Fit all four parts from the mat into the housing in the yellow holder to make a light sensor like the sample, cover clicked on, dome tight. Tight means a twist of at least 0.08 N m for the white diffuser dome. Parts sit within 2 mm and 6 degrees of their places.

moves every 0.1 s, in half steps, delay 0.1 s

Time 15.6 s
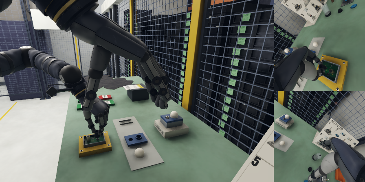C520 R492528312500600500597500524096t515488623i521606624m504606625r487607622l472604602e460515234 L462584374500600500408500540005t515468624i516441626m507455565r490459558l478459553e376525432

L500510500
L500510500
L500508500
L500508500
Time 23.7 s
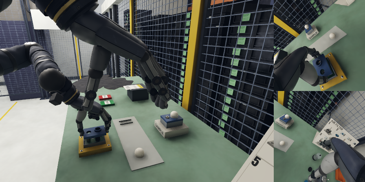C520 R492528312500600500597500524096t515488623i521606624m504606625r487607622l472604602e460515234 L459583373500600500405500469069t515493625i524409626m506409625r490457556l478458551e385521428

hold
L499500498
hold
hold
L498504499
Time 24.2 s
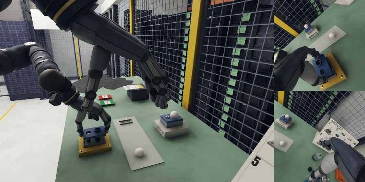C520 R492528312500600500597500524096t515488623i521606624m504606625r487607622l472604602e460515234 L459583373500600500405500469069t515493625i524409626m506409625r490457556l478458551e385521428

L495506497498502501500
L498510499
L498510501
L500510500
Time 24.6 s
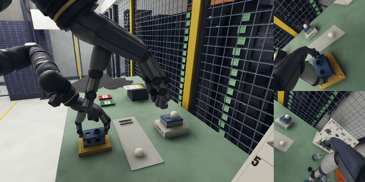C520 R492528312500600500597500524096t515488623i521606624m504606625r487607622l472604602e460515234 L458585373500600499405500470069t515493625i524409626m506409625r490457556l478458551e385522428

L499510498
L499508498
L500506500
L500504500
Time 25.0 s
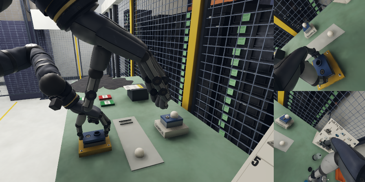C520 R492528312500600500597500524096t515488623i521606624m504606625r487607622l472604602e460515234 L458587373500600499405500470069t515493625i524409626m506409625r490457556l478458551e385523428

L498504501
L498504501
L500506500
hold
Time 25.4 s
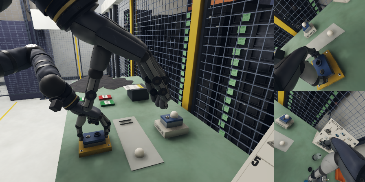C520 R492528312500600500597500524096t515488623i521606624m504606625r487607622l472604602e460515234 L458588373500600499405500470069t515493625i524409626m506409625r490457556l478458551e385523429

hold
L500506500
L500512500
L500518500
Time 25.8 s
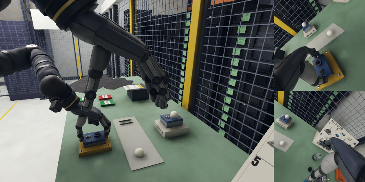C520 R492528312500600500597500524096t515488623i521606624m504606625r487607622l472604602e460515234 L458589373500600499405500470069t515493625i524409626m506409625r490457556l478458551e385523428

L500522500
hold
hold
L499508502
L498498501
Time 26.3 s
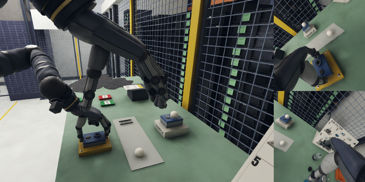C520 R491527312500600500597500524096t515488623i521606624m504606625r487607622l472604602e460515234 L458589373501600499405500469069t514494624i524410626m506409625r490457556l478458551e385524428

L498498501
hold
hold
hold
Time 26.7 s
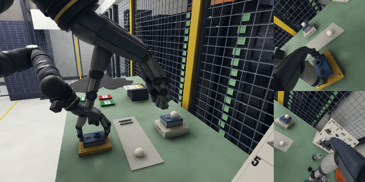C520 R492528312500600500597500524096t515488623i521606624m504606625r487607622l472604602e460515234 L458589373500600499405499469069t514494624i524409626m506409625r490457556l478458551e385524428

L500504500
L500510500
L500518500e504502499
L500526500e506506498
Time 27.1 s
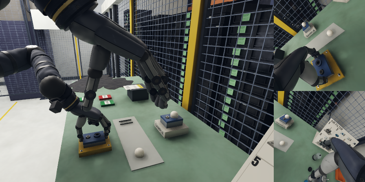C520 R492527312500600500597500524096t515488623i521606624m504606625r487607622l472604602e460515234 L458589373500600499405500469069t514494624i524410626m506409625r490457556l478458551e385524429

L500526500e502508501
L499524502e502506499
L499510502
L499498502
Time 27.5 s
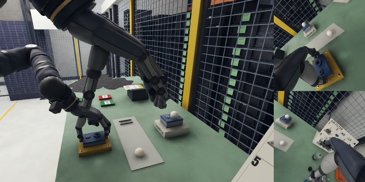C520 R491527312500600500597500524096t515488623i521606624m504606625r487607622l472604602e460515234 L458589373501600499405501469069t514494624i524410626m506410625r490457556l478458551e385523428

L500498500
L500498500
hold
hold
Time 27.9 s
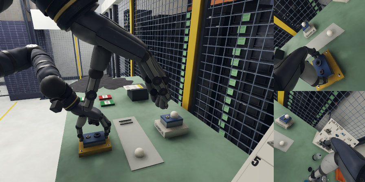C520 R492528312500600500597500524096t515488623i521606624m504606625r487607622l472604602e460515234 L458589373500600499405500470069t514494624i524410626m506410625r490457556l478458551e385523428

hold
Lt503462493i499518499m500519497
Lt501487500i500506501m500507500
Lt500501500i500499500m500499500
Lt500502500i500498500m500498500
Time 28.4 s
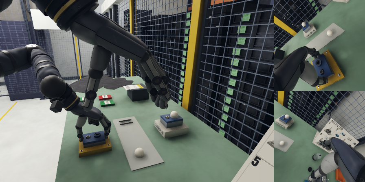C520 R492528312500600500597500524096t515488623i521606624m504606625r487607622l472604602e460515234 L458589373500600499405500470071t514495624i524409626m507409625r490457556l478458551e385523428

Lt500503500i500497500m500497500
Lt500503499i500496500m500496500
Lt500513499i499492500m500489500r500502503l500502504
Lt501509500i500493500m500493500r500503504l500501503
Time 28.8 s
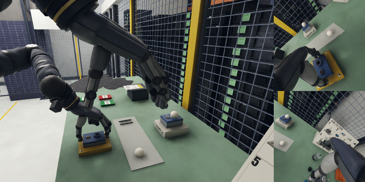C520 R492528312500600500597500524096t515488623i521606624m504606625r487607622l472604602e460515234 L458589373500600499405500470079t514499624i524405626m507405625r490457556l478458551e385523428

Lt501504500i500497500m500498500r500502507l501502506
Li500503500m500504500r500500504l501500503
Lt500497500r500500503l500500503
Lr500500502l500500502
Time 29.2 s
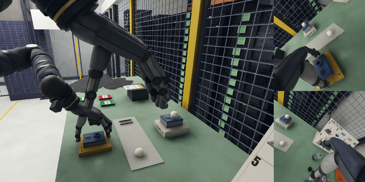C520 R492528312500600500597500524096t515488623i521606624m504606625r487607622l472604602e460515234 L458589373500600499405500470088t515505624i524402626m506401625r490459562l479460556e385523428

L498496501r500500502
L500478500r500500502
L507460496500496500500r500500502l501500501
L534460487502482499500
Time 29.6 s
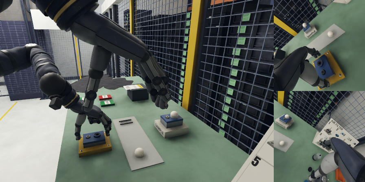C520 R492528312500600500597500524096t515488623i521606624m504606625r487607622l472604602e460515234 L458585373500600499405500469086t515504624i524403626m506403625r490459565l478460558e385522428

L565472479502466499500e579472453
L589486470500456500500l500501501e600476432
L601496465500450500500e607488418
L601500465500448500500e604498407
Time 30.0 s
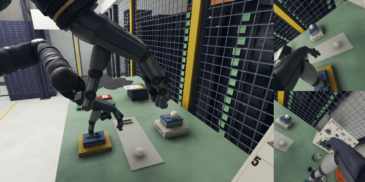C520 R492528312500600500597500524096t515488623i521606624m504606625r487607622l472604602e460515234 L474580368500600500417500444086t515504624i524403626m507403625r490459566l479461559e400517419

L597502468502448499500e592506402
L587506471502450499500e579514401
L574516474499456498500e565522409
L549528483499474498500
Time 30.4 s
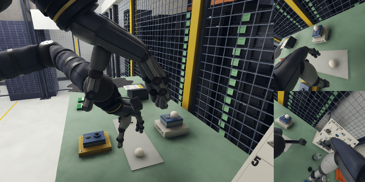C520 R492528312500600500597500524096t515488623i521606624m504606625r487607622l472604602e460515234 L494581361499600500444499417086t515504624i524403626m507403625r490459566l479461560e420518398

L525534491
L508524500
L501508502501500498500
hold
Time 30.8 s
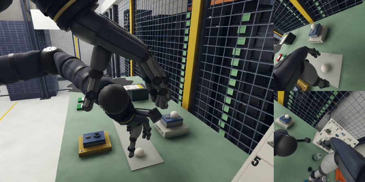C520 R492528312500600500597500524096t515488623i521606624m504606625r487607622l472604602e460515234 L500587360500600500451500413086t515504624i524403626m507403625r490459566l479461560e426523389

hold
L502512499t500494501i500503500m500504500
L502526499t500486501i500511500m500512500
L500530500t500487500i500511500m500512500
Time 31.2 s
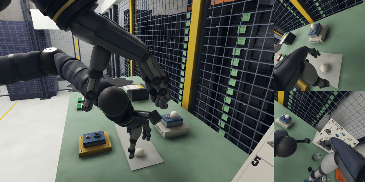C520 R492528312500600500597500524096t515488623i521606624m504606625r487607622l472604602e460515234 L500589359500600500451500413082t515502624i524404626m506405625r490459566l479461560e426524389

L500526500t500490500i500510500m500512500
L499516498t500491500i500511500m500511500
Lt500497500i500510500m500505500
Lt500497500i500504500m500505500
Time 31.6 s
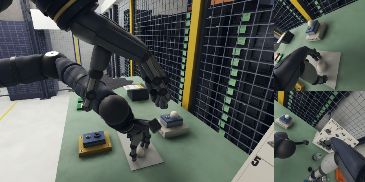C520 R492528312500600500597500524096t515488623i521606624m504606625r487607622l472604602e460515234 L500593359500600500451500413053t515488625i524419626m506420625r490459566l479461560e427527388

Lt500498500i500503500
Lt500497500
Lt500500499i500501500
Lt500494499i500505499m500504499r500500499l500500499
Lt500495500i500506500m500505500r500501500l501500500
Lm500505500
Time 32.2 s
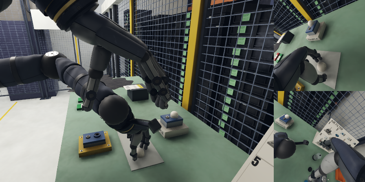C520 R492528312500600500597500524096t515488623i521606624m504606625r487607622l472604602e460515234 L500593359500600500451500413045t515485624i524424626m506424625r490459566l479461560e427527388

Lt500496500i500504500m500504500r500500501
Lt500496500i500506500m500505500
Lt500496500i500506500m500505500
Lt500496500i500505500m500504500
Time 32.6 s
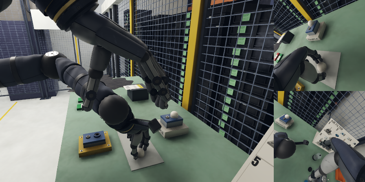C520 R492528312500600500597500524096t515488623i521606624m504606625r487607622l472604602e460515234 L500593359500600500451500413032t515478624i524431625m506430625r490460566l479461560e427527388

Lt500496500i500506500m500505500
Lt499500500i500506500m500505500
Lt500497499i500502499m500501499
Lt501490498i499503498m500502498r500500498l500499498
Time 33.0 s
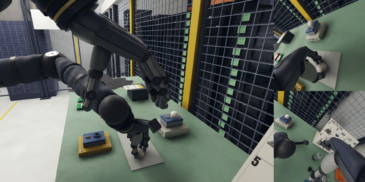C520 R492528312500600500597500524096t515488623i521606624m504606625r487607622l472604602e460515234 L500593359500600500451500413025t515477625i524437626m506435626r490460566l479461560e427527388

Lt502483496i499504498m500504498r500500497l500500497
L498496501t501483496i499507498m500506498
L498480501i499508498m499507498r500500497l501500497
L498462501i498509497m499508497r500500497
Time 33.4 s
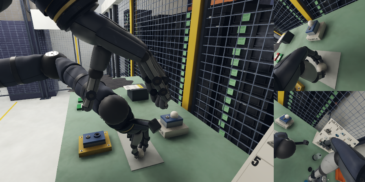C520 R492528312500600500597500524096t515488623i521606624m504606625r487607622l472604602e460515234 L500593359500600500451500413023t516474624i524436625m507434625r490460564l479461557e427527389

L491446504l501499498e492466508
L480442509501496502500r500500497l500500498e485458514
L463450516501480502500
L445464520500462500500i499508498m500507498r500499497l500500498
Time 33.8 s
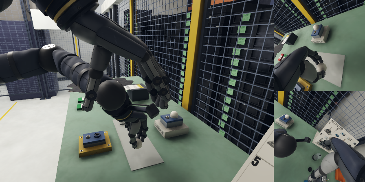C520 R492528312500600500597500524096t515488623i521606624m504606625r487607622l472604602e460515234 L497582360500600500452500412023t515474624i523437625m506435625r490460561l479460555e425520391

L428480527500450500500
L417494532500446500500e479474524
L412500535501446502500r499499498l500499499e474450519
L410500536501446502500e471444516
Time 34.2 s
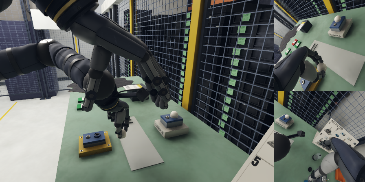C520 R492528312500600500597500524096t515488623i521606624m504606625r487607622l472604602e460515234 L483578366501600500484500401023t515474624i524437625m506435625r490459558l479460553e421515396

L419502531501448502500e472450511
L434506525499454502500r500499499l500499499e478468512
L455512518499470502500e487492514
L474518511501486502500e494504510
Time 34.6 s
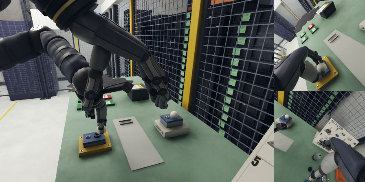C520 R492528312500600500597500524096t515488623i521606624m504606625r487607622l472604602e460515234 L465578372501600500522500402023t515474624i524437625m506435625r490458557l478459552e415505399

L487516505
L496508501
hold
hold
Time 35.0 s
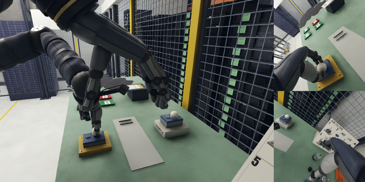C520 R492528312500600500597500524096t515488623i521606624m504606625r487607622l472604602e460515234 L462581374500600500528500404023t515474624i524437625m506435625r490458556l478459551e414506400

hold
L499504502
L499506502502500501500
L501508502
L500508500
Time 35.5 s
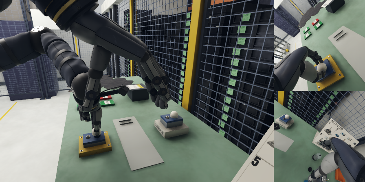C520 R492528312500600500597500524096t515488623i521606624m504606625r487607622l472604602e460515234 L461582374499600501528501404023t515474624i524437625m506435625r490458556l478459551e415507400

L500508500
L500506500
L500504500
L500504500
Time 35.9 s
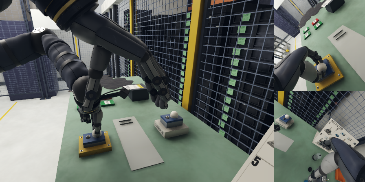C520 R492528312500600500597500524096t515488623i521606624m504606625r487607622l472604602e460515234 L462583374499600501528502404023t515474624i524437625m506435625r490458556l478459551e415507400

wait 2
R500500500
hold
L500502500500504500500
L500502500500528500500
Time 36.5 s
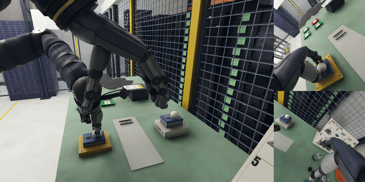C520 R492528312500600500597500524096t515488623i521606624m504606625r487607622l472604602e460515234 L462584374499600501527502404023t515474624i524437625m506435625r490458556l478459551e415508400

L500502500498554501500
L500502500498582501500e465482532
L499502498500604500500
L498502499500614500500
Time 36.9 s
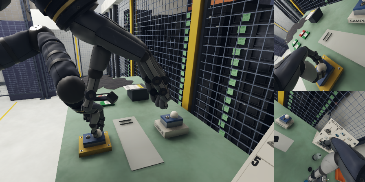C520 R492528312500600500597500524096t515488623i521606624m504606625r487607622l472604602e460515234 L462584374500600501479501402023t515474624i523437625m506435625r490458556l478459551e411505404

L498502499500614500500e421502570
L498502499500614500500e411526577
L498502499500614500500
L496502499499602498500
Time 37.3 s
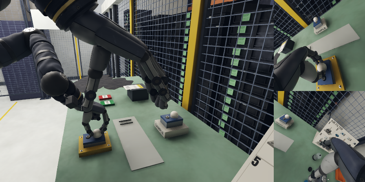C520 R492528312500600500597500524096t515488623i521606624m504606625r487607622l472604602e460515234 L462584374500600501412500453023t515474624i524437625m506435625r490458556l478459551e394507419

L496502499499590498500
L496502501498582501500
L496502501498572501500
L498502501498566501500e481504507
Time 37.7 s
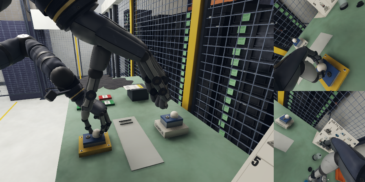C520 R492528312500600500597500524096t515488623i521606624m504606625r487607622l472604602e460515234 L461584374501600501402501518023t515474624i524437625m506435625r490458556l478459551e379513429

L498502501498562501500e488518509
L498502501499562498500e495542512
L499502502500564500500
L499502502500566500500
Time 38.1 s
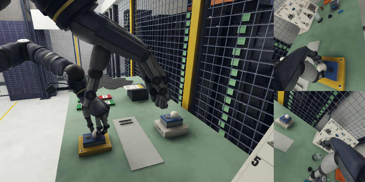C520 R492528312500600500597500524096t515488623i521606624m504606625r487607622l472604602e460515234 L461584374502600500422501562022t515474624i524437625m506435625r490458556l478459551e376518431

L499502502498572501500
L499502502501582502500
L499502502501592502500
L499502502501602502500e576514466
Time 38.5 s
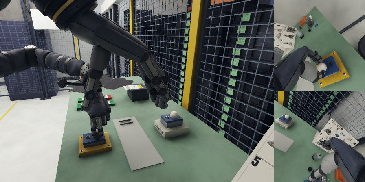C520 R492528312500600500597500524096t515488623i521606624m504606625r487607622l472604602e460515234 L461584374501600500469501595022t515474624i524437625m506435625r490458556l478459551e383525430

L499504502500610500500
L501504502500612500500e591506443
L501502502501612502500
L501502502502598501500e573496440
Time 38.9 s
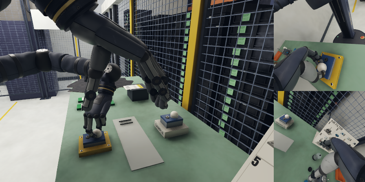C520 R492528312500600500597500524096t515488623i521606624m504606625r487607622l472604602e460515234 L461584374501600498549502587022t515474624i524437625m506435625r490458556l478459551e400527421

L501502502502574501500
L500502500502544501500
Lt499486497m500507497r500499499
hold
